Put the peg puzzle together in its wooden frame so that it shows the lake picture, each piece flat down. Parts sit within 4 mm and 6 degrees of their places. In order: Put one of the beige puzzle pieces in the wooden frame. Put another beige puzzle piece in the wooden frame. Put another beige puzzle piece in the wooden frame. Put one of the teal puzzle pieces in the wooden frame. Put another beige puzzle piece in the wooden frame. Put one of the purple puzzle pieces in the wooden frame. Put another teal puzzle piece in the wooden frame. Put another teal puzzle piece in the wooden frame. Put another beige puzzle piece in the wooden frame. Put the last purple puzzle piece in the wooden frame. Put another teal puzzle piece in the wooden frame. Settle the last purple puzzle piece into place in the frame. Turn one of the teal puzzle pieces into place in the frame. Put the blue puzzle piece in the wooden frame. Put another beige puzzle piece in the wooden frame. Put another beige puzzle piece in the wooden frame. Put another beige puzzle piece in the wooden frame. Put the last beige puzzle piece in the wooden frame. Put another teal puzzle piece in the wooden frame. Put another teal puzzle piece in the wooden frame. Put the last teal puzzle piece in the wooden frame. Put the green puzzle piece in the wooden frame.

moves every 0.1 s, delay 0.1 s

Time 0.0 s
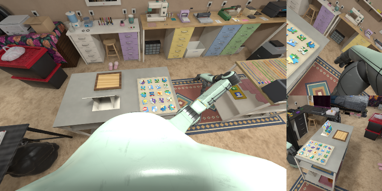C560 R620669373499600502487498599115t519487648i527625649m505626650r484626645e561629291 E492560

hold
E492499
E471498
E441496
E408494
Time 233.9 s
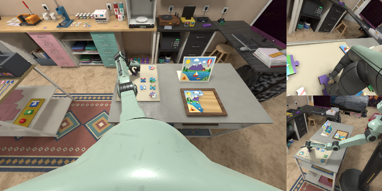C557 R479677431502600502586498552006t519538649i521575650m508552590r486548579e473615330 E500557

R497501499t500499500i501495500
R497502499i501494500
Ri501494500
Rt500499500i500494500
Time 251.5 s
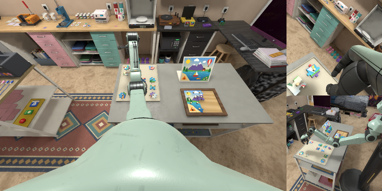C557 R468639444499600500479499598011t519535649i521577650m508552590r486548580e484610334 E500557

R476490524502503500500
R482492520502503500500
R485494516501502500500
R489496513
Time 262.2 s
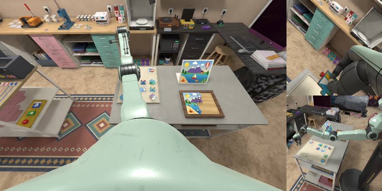C557 R457639454500600502485498599000t519542648i522567650m508554576r486551567e478596339 E500557

R517511481500499500500
R523513476
R527515472499499500500
R529517470
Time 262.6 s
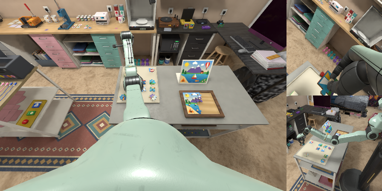C557 R467643445499600503484497599000t519542648i522567650m508554576r486551567e484615332 E500557

R531517470499498499500
R532516469
R533516469498499500500
R534516469498499500500
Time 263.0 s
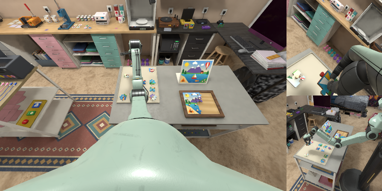C557 R480650431500600503482497598000t519542648i522567650m508554576r486551567e492630322 E500557

R534516469
R534515469499498500500
R535514470t503513496i502488496m500500499r500501500
R536513471
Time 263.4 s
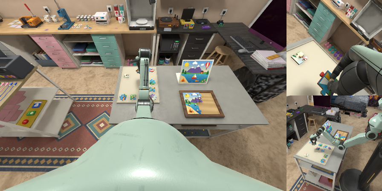C557 R496656417499600503480497598000t519542648i522567650m508554576r486551567e500641311 E500557

R536513471499499500500
R537512472
R538512472499498499500
R538512473
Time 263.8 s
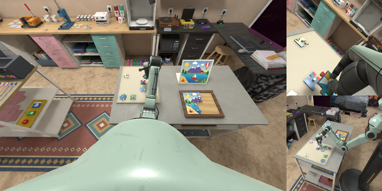C557 R512661404499600503478497598000t520542648i522567650m508554575r486552567e507648301 E500557

R538511473499499500500
R537510473
R537509474499499500500
R537508474499498500500
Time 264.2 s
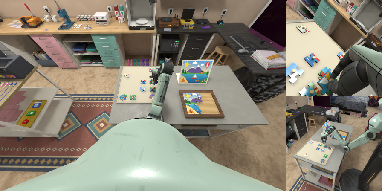C557 R529665392499600503477497597000t520542648i522567650m508554575r486552567e514652293 E500557

R538508474
R539508474499499499500
R540508475499499499500
R540507476499499500500
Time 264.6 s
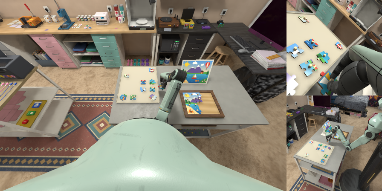C557 R547668381499600502474498597000t520542648i522567650m508554575r486552567e520654286 E500557

R540506476499499500500
R541505477
R541504479500499500500
R541503480
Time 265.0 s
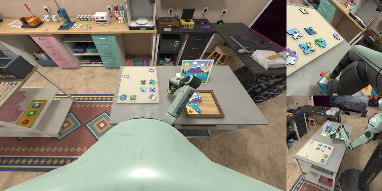C557 R565670371499600502473498596000t520542648i522567650m508554575r486552567e528653283 E500557

R542502480499499499500
R543502481499499499500
R543501481
R543501480
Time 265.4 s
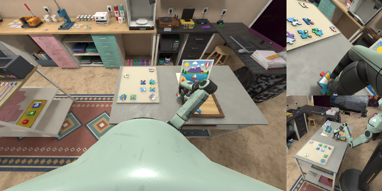C557 R585671362499600502471498596000t520542648i522567650m508554575r486552567e539649281 E500557

R543501481500499499500
R543501481
R543501481500499500500
R542501482
